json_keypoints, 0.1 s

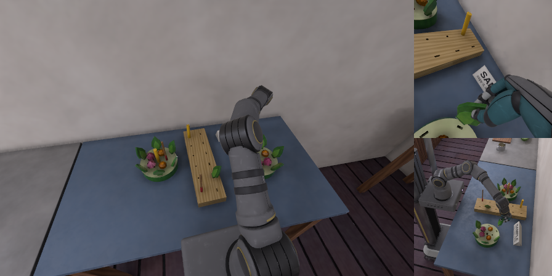R 548 -153 149, -36 -3 -93, 89 29 -36, 4, tips 13 30 104, 18 46 105, 3 47 106. Base. Camera 17 140 745, 66 -15 -74, -23 -97 0
{"arm": {"points": [591.3, -149.7, 260.3, 537.0, -156.7, 152.8, 558.2, -149.8, 144.3], "thumb": [12.7, 30.1, 104.4], "index": [18.2, 46.5, 105.3], "middle": [3.1, 46.6, 105.5]}, "base": [0.0, 0.0, 0.000]}

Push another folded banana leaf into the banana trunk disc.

{"arm": {"points": [580.3, -155.9, 251.9, 530.4, -171.6, 143.5, 546.8, -162.5, 136.5], "thumb": [13.4, 38.9, 101.7], "index": [17.1, 41.6, 103.8], "middle": [3.4, 43.7, 104.1]}, "base": [0.2, 0.0, 0.000]}
